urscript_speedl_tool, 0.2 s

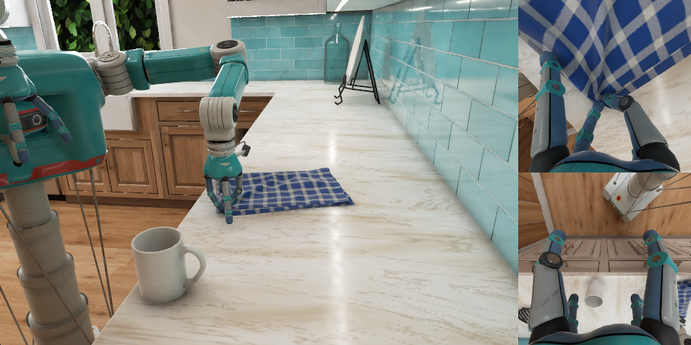R -402 168 601, 0 100 0, 81 0 58, 126, tips 0 -73 123, 72 0 123, 0 72 123, -72 0 123. L -90 380 791, 0 100 0, 98 0 19, 0, tips 0 5 124, 82 0 119, 0 -9 126, -76 0 122. Camera 401, -1 36 93, 100 3 0

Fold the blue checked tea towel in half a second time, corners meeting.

speedl(in_tool([0.000, 0.000, 0.000, 0.00, 0.00, 0.00]), a=5) # right
rq_move(0) # right
set_thumb([0.000, 0.000, 0.000]) # right
set_index([0.000, 0.000, 0.000]) # right
set_middle([0.000, 0.000, 0.000]) # right
set_ring([0.000, 0.000, 0.000]) # right
speedl(in_tool([0.001, -0.003, 0.000, 0.00, 0.00, 0.00]), a=5) # left
rq_move(255) # left
set_thumb([0.000, 0.064, 0.047]) # left
set_index([0.017, 0.000, -0.011]) # left
set_middle([0.000, -0.076, 0.080]) # left
set_ring([-0.044, 0.000, -0.024]) # left
